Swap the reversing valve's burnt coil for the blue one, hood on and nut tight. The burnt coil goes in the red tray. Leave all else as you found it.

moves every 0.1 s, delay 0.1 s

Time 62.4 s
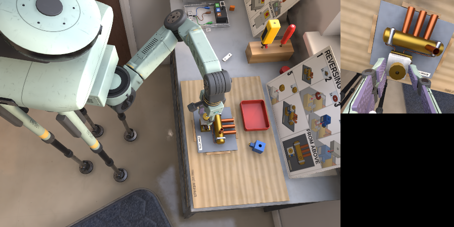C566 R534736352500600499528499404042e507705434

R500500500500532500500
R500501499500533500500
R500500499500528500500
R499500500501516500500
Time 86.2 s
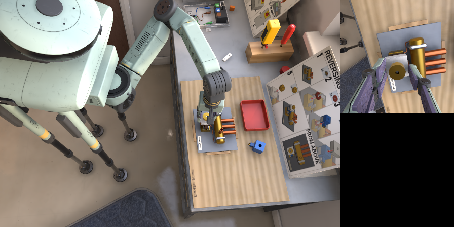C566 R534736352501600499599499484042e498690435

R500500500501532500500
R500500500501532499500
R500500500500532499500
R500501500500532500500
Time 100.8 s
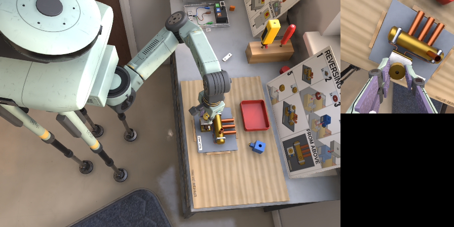C566 R534736352501600499552499415027e508706434

R500500500500485500500
R500500500500474500500
R500500500500469500500
R500500500500469500500
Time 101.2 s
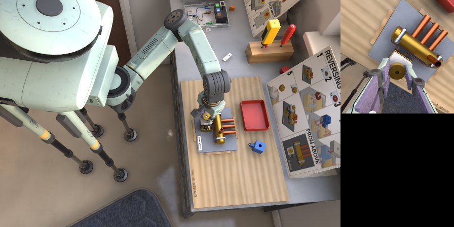C566 R534736352501600499568499426027e507703434

R500500500499468501500
R500500500499467501500
R500500500500467500500
R500500500500468500500
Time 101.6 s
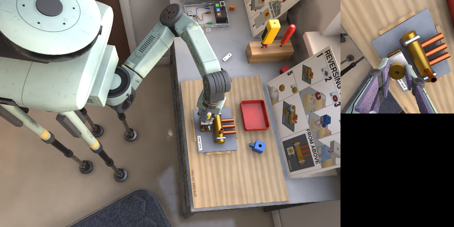C566 R534736352501600499593499464027e503697435

R500500500500471500500
R500500500500482500500
R500500500500493500500
hold
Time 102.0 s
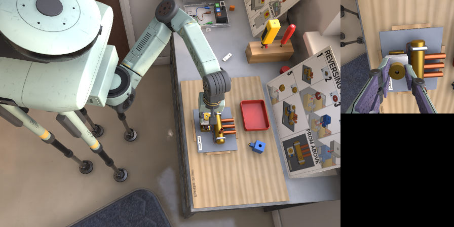C566 R534736352501600499600499502027e499691435

hold
hold
hold
R500499500
hold
R500500500
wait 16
R500500500500500500515
hold
hold
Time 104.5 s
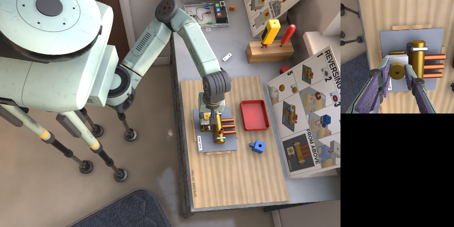C566 R534736352501600499600499503027e499691435

hold
hold
hold
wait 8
R500500500500503500500
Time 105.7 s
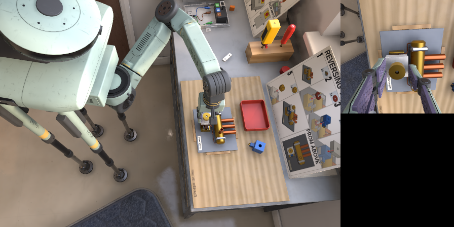C566 R534736352501600499600499503042e499691435

R500500500500514500500
R500500500500526500500
R500500500500531500500
R500500500500533499500
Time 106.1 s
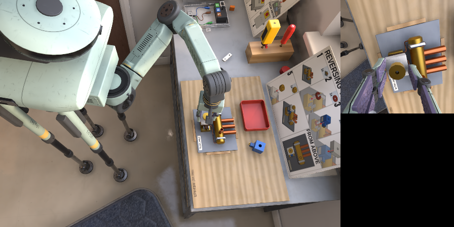C566 R534736352501600499598499478042e501694435

R500500500500532499500
R500500500501532500500
R500500500501532500500
R500501500500532500500
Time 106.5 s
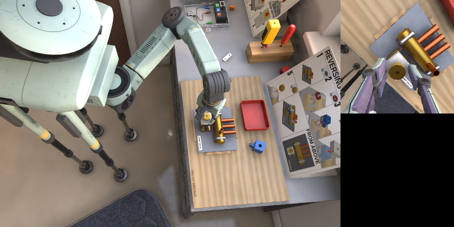C566 R534736352501600499577499437042e505701435

R500501500500532500500
R500500500501532500500
R500500499501532500500
R500500499500532500500
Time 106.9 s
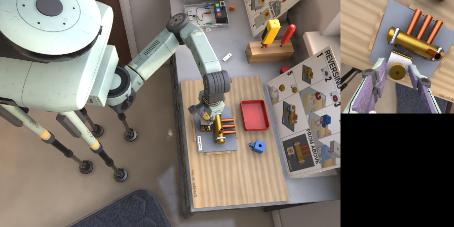C566 R534736352501600499541499409042e509708433

R500500500500532499500
R500500501500532499500
R500500500500532500500
R500500500501532500500
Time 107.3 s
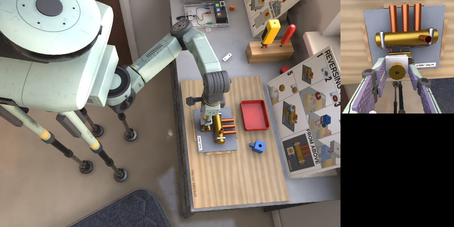C566 R534736352501600498495499400042e513715432

R500500500501532500500
R500500500500529500500
R500500500500518500500
hold
